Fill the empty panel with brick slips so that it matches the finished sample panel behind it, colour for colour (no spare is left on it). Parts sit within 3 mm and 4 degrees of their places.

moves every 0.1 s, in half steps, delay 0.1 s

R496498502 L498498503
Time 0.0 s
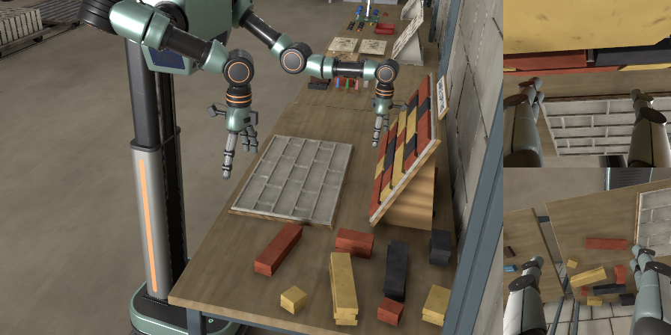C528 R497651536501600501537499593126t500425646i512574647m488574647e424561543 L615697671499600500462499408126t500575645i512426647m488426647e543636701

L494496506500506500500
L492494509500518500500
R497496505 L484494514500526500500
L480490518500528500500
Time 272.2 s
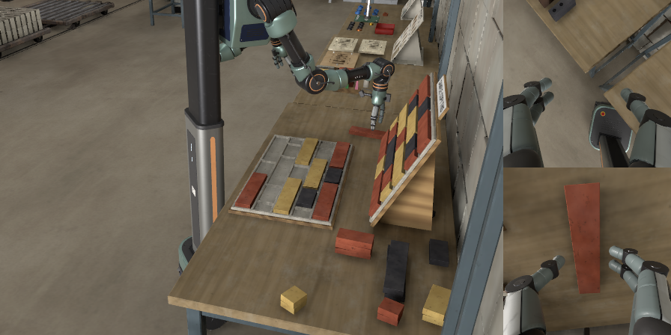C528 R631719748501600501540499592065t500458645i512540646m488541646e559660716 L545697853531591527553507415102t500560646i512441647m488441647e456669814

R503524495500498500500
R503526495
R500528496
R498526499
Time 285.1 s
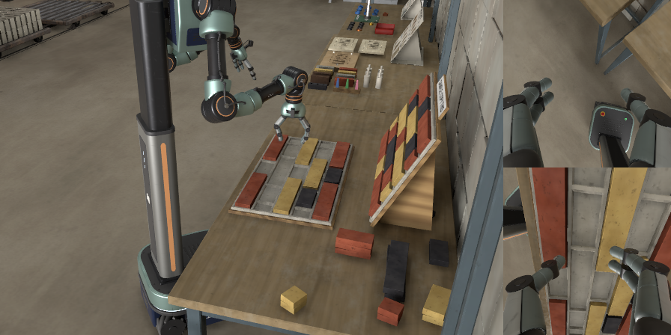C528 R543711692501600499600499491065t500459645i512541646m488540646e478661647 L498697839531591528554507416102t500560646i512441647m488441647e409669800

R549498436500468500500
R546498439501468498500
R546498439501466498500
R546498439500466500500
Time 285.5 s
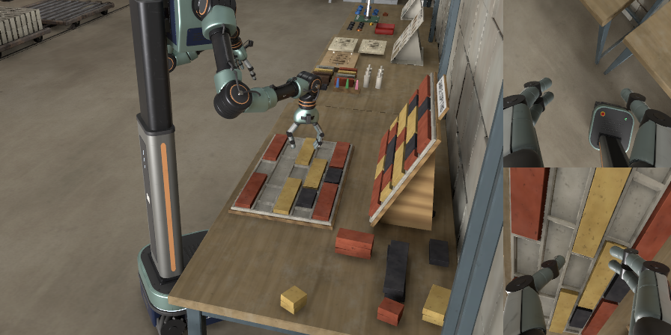C528 R553711678501600500599499515065t500459645i512541646m488540646e490649631 L498697839531591528554507416102t500560646i512441647m488441647e409669800

R547498442500466500500
R552498442499464497500
R551498440499464497500
R548498440500464500500
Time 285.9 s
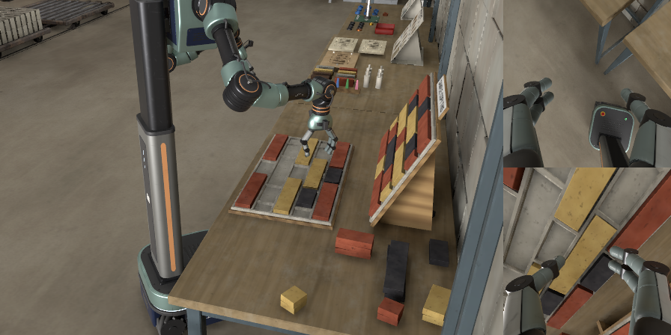C528 R563711667501600500593499536065t500459645i512541646m488540646e497639625 L498697839531591528554507416102t500560646i512441647m488441647e409669800

R548496438500464500500
R548496438500464500500
R546496439498464499500
R546496439499464497500
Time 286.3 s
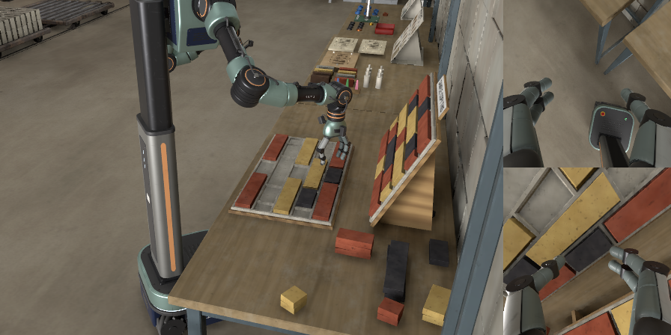C528 R575711653501600501579499562065t500459645i512541646m488540646e502635624 L498697839531591528554507416102t500560646i512441647m488441647e409669800

R548498438499466497500
R549498436500466500500
R548498438500468500500
R549496439498468499500
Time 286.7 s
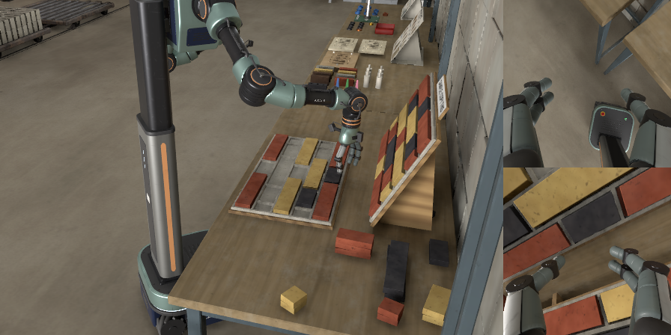C528 R585711639501600502561498579065t500459645i512541646m488540646e508635627 L498697839531591528554507416102t500560646i512441647m488441647e409669800

R541496448498468499500
R532496459498470499500
R524496468498472499500
R515496479498474499500
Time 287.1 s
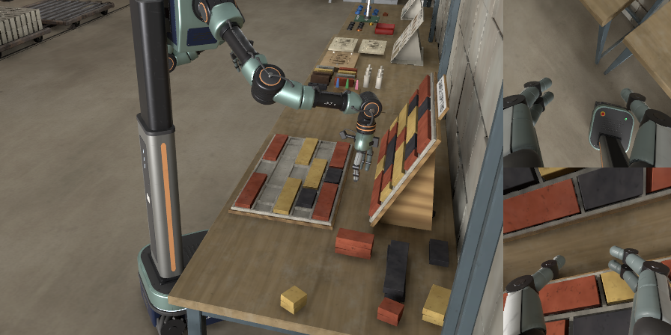C528 R594711628500600502543498590065t500459645i512541646m488540646e516636633 L498697839531591528554507416102t500560646i512441647m488441647e409669800

R507496488
R502496497498494499500
hold
hold
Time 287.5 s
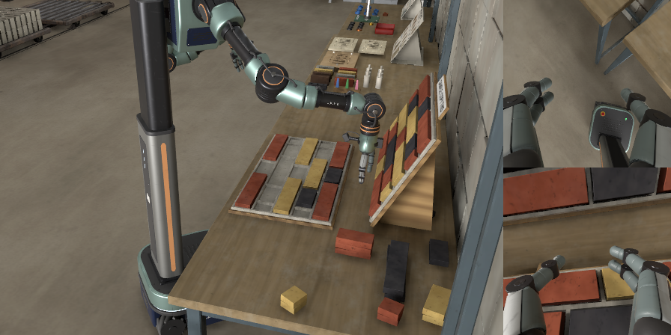C528 R596710626500600501533498594065t500459645i512541646m488540646e519636635 L498697839531591528554507416102t500560646i512441647m488441647e409669800

R496498502
hold
B499498500
B494492500
B487483501
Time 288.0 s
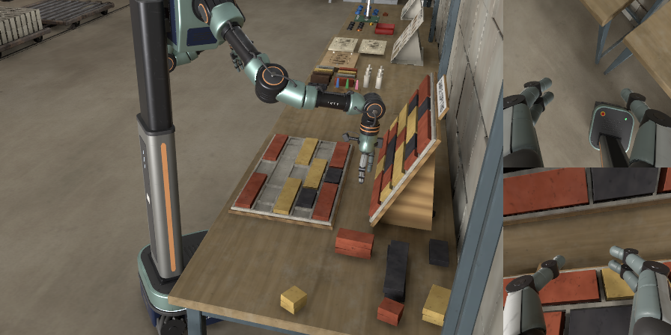C528 R596710626501600501533499594065t500459645i512541646m488540646e519636635 L498697839531591528554507416102t500560646i512441647m488441647e409669799

B479474501
B471465501
B466458501
B461452502
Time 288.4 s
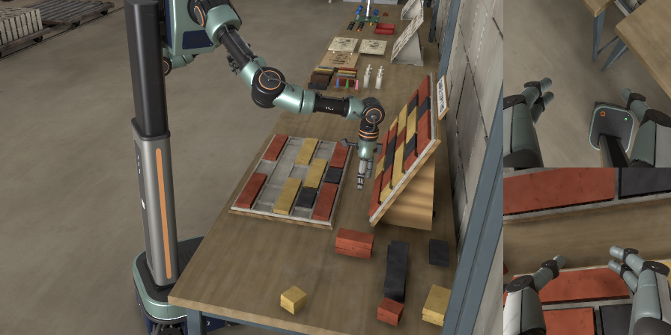C528 R592710612501600501533499594065t500459645i512541646m488540646e516636623 L493697825530591527554507416102t500560646i512441647m488441647e405669787

B459449502
B457447502
B458448501
B458449501
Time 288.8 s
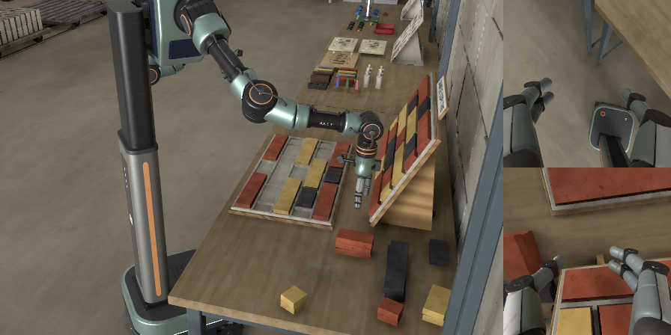C528 R586711585501600501533499595065t500459645i512541646m488540646e509636597 L486697797530591528554507416102t500560646i512441647m488441647e398669761

B460451502
B463455502
B468461501
B475469501
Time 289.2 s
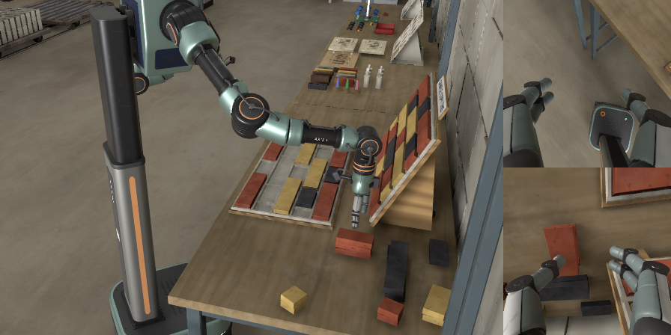C528 R580711564501600501532499595065t500459645i512541646m488540646e503636572 L479697776530591528555508417102t500560646i512441647m488441647e391669735

B481476501
B489486500
hold
hold
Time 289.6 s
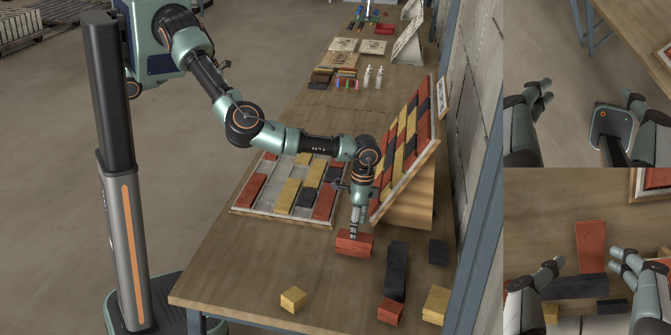C528 R577711551501600501532498595065t500459645i512541646m488540646e500636559 L476696762530591528555508417102t500560646i512441647m488441647e387669723

hold
hold
hold
hold
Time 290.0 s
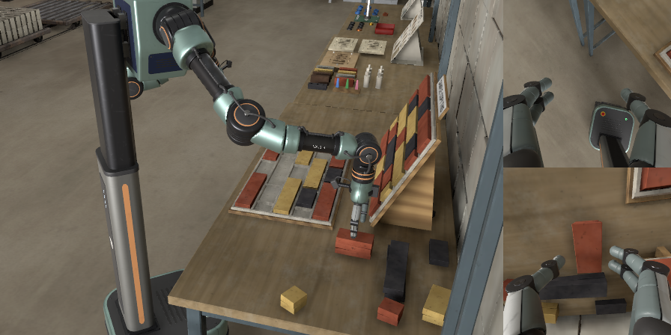C528 R577710552501600501532499595065t500459645i512541646m488540646e500636559 L476697764530591528555507417102t500560646i512441647m488441647e388669723

hold
hold
hold
hold
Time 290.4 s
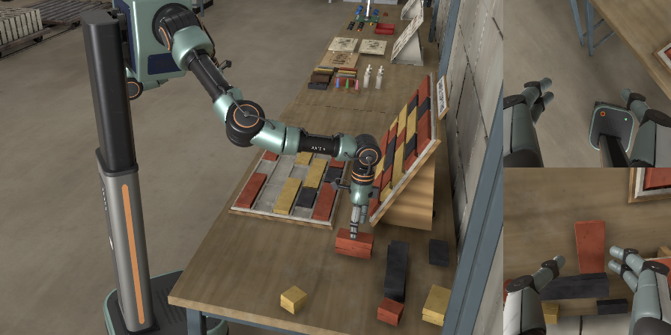C528 R577711551501600501532499595065t500459645i512541646m488540646e500636559 L476697763530591528555507417102t500560646i512441647m488441647e388669722

R498506503
R499516506
R499524509
R501524510500498500500
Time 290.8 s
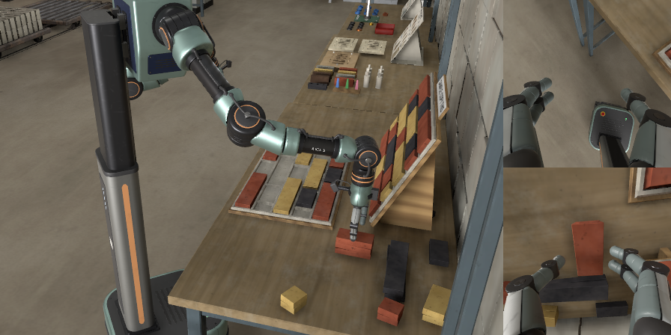C528 R577713552501600501532499595065t500459645i512541646m488540646e500637560 L476697763530591528555507417102t500560646i512441647m488441647e388669722

R500524507
R499522506
R497516501
R496510500
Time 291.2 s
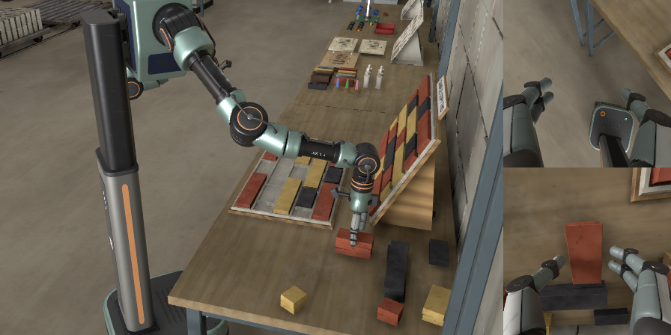C528 R578718553500600501531499595065t500459645i512541646m488540646e502640564 L476697763530591528555507417102t500560646i512441647m488441647e388669722

hold
R497500501
hold
hold
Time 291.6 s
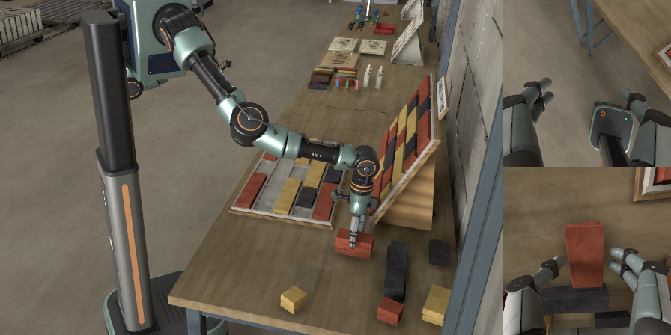C528 R577720553500600501531499595065t500459645i512541646m488540646e502640565 L476697763530591528555507417102t500560646i512441647m488441647e388669722

hold
R497496501
R496496500
R495494501
hold
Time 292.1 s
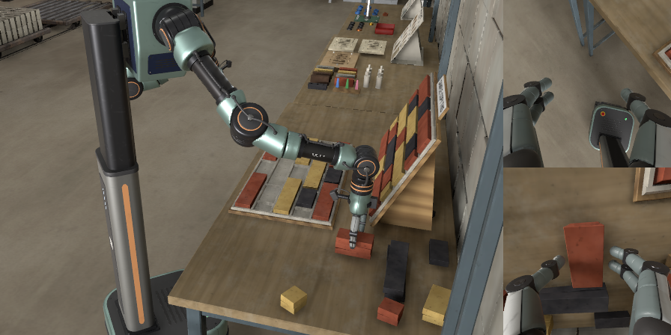C528 R577720553500600501531499595065t500459645i512541646m488540646e502640565 L476697763530591528555507417102t500560646i512441647m488441647e388669722

hold
hold
Rt500509500i500491500m500492500
Rt500512500i500488500m500488500
Rt500512500i500488500m500488500
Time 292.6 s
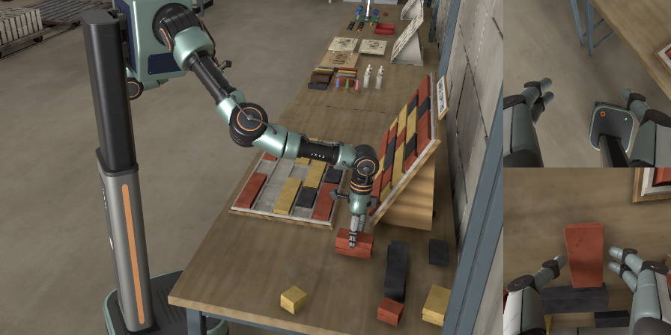C528 R577719553500600501531499595058t500462645i512538646m488537646e502640565 L476697763530591528555507417102t500560646i512441647m488441647e388669722

Rt500502500i500499500m500498500
Rt500509498i500494499m500494499
Rt500521493i500486496m500486496
Rt500527490i500480494m500480494
hold
Rt500528490i500477494m500477494
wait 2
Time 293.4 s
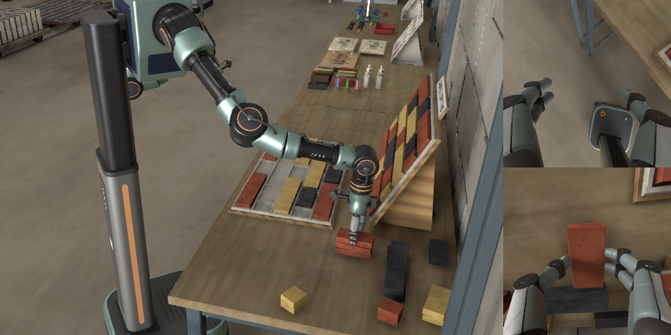C528 R577720553500600501531499595044t500470644i512531646m488531646e502640565 L476697763530591528555507417102t500560646i512441647m488441647e388669722

R497486501
R496476502
R491464506
R481458512
R462464524
